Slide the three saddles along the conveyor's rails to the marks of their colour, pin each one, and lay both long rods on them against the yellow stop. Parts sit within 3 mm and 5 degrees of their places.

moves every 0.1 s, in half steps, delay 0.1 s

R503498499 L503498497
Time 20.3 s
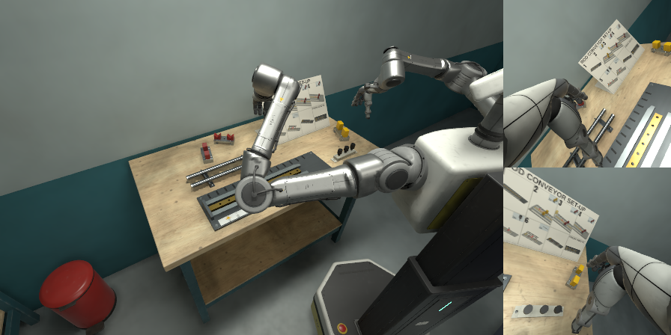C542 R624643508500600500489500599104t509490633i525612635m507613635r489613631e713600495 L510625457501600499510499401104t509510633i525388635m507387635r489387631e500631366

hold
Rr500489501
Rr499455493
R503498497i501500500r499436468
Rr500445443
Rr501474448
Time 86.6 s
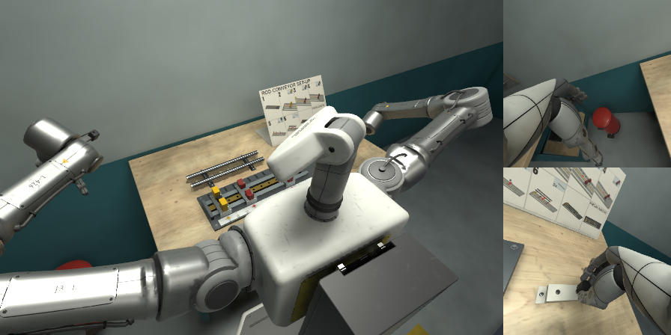C542 R618691500500600500498500600017t516534635i526568635m507567636r489543571e658592415 L366630378501600500587500451104t509510633i525388635m507387635r489387631e395585276

R501458496t501508497i499499499m500496498r500500499
R499434496t501514495i499495498m500494497r500500497
R496418494t501512497m500495498
R477418486499506502500t501511497m500494498r500500497
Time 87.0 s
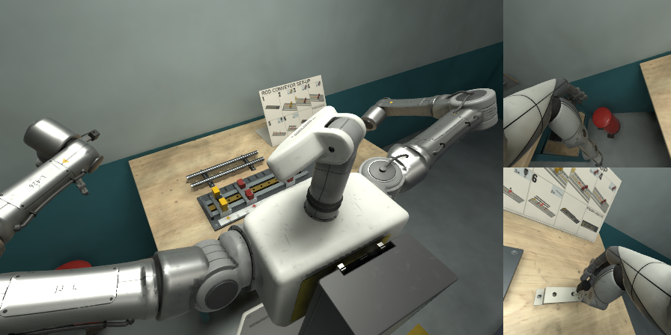C542 R618680500500600501498499600015t516536633i526567635m507566635r489543569e662591409 L366630378501600500587500451104t509510633i525388635m507387635r489387631e395585276

R454428475499512502500t501513496i499494498m499493497r500500497
R431452461500516500500t501515496i499493498m499492497r500500497
R413474451500520500500t501515495r500500497
R401488447498522499500t501515495r500501497
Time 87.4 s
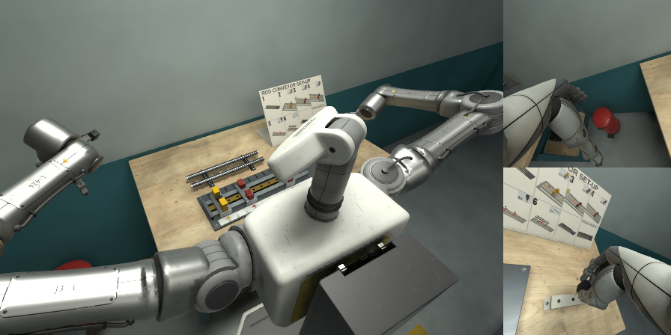C542 R610669495499600501505499600014t516536634i526567635m506566635r489543566e662590407 L366630378501600500587500451104t509510633i525388635m507387635r489387631e395584276

R398494446498524499500t501515495r500501497
R398500444499524497500t501514496i498492498r500501497
R399500440501524498500t501514496r500501498e431472577
R398498440500524500500t500514496e418470579
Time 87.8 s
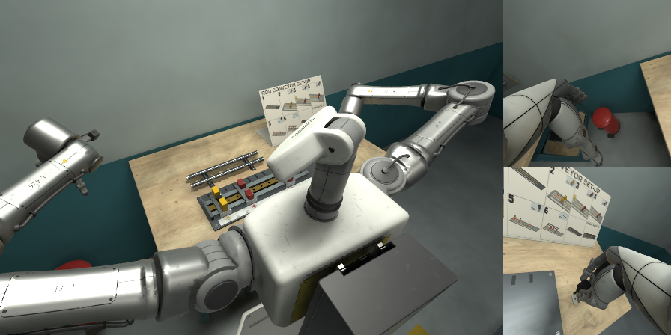C542 R589667485500600501522499598014t516537634i526567635m506566635r489544562e655587417 L366630378501600500587500451104t509510633i525388635m507387635r489387631e395584276

R399496440498522499500t500514495r500502499e407470579
R401498443498522499500t500515495e394474581
R402498445498524499500t500515495e384476580
R402502445498524499500t500514495e375482575
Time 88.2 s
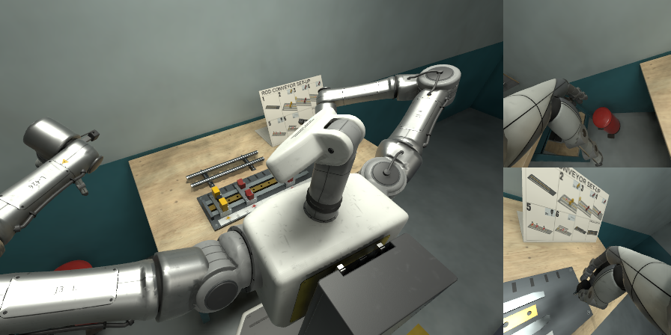C542 R568666473500600501538499593014t516536634i526567635m506565635r489546561e637581433 L366630378501600500587500451104t509510633i525388635m507387635r489387631e395585276

R404502446498524499500t500514495e370488565
R402502445500524500500t500514495i498491497e365492555
R401502443500524500500t500514495e361498546
R403500443498522499500t500514495e364502536
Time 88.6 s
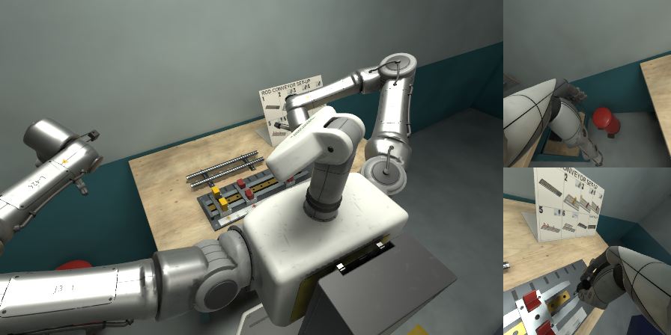C542 R545667460500600501556499583014t516536634i526567635m506565635r489547560e603578448 L366631378501600500587500451104t509510633i525388635m507387635r489387631e395585276

R405502444497522501500t500514495e368506525
R406502445499522502500t500515495
R408502445499524502500t500515495
R406500447500524500500t499514495
